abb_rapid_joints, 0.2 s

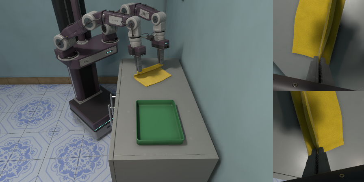R joints -22 50 44 -6 76 -56, 571 -10 864, 20 -4 -98, 96 -18 20, 4. L joints -2 49 47 2 73 -99, 602 159 858, 19 -4 -98, -96 18 -19, 4. Torso joints 480. Camera 1194 -671 1421, -55 56 -62, 72 70 0
T_ROB_R: MoveAbsJ [-22.2,50.2,43.6,-6.4,76.4,-56.4], vmax, fine, tool0;
T_ROB_R: g_MoveTo 3.8;
T_ROB_L: MoveAbsJ [-2.3,49.2,46.6,1.7,73.2,-98.8], vmax, fine, tool0;
T_ROB_L: g_MoveTo 4.2;
Set_torso [479.9];

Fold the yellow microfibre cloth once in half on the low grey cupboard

T_ROB_R: MoveAbsJ [-21.8,52.1,43.2,-8.8,71.2,-56.0], vmax, fine, tool0;
T_ROB_R: g_MoveTo 0.0;
T_ROB_L: MoveAbsJ [-2.4,51.5,45.5,2.4,67.8,-99.0], vmax, fine, tool0;
T_ROB_L: g_MoveTo 0.0;
